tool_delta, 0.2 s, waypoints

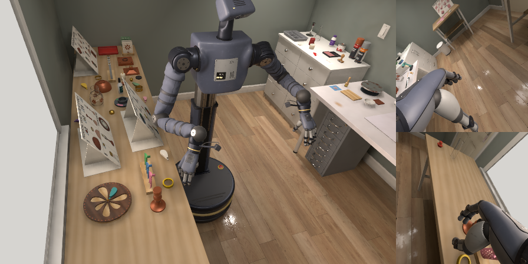R 36 974 792, 0 100 0, -37 0 -93, 40, tips 15 19 124, 24 74 125, 6 74 125, -10 40 66, -21 39 59. L 632 918 1077, 0 100 0, -31 0 95, 96, tips 15 12 123, 21 -106 124, 4 -106 125, -13 -107 122, -28 -104 102. Base. Camera 1890, 5 65 76, 100 -7 0

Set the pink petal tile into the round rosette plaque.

R500500500500501501501t500500500i500500500m500500500r500500499l500500500 L500501501500500500500 B444500499
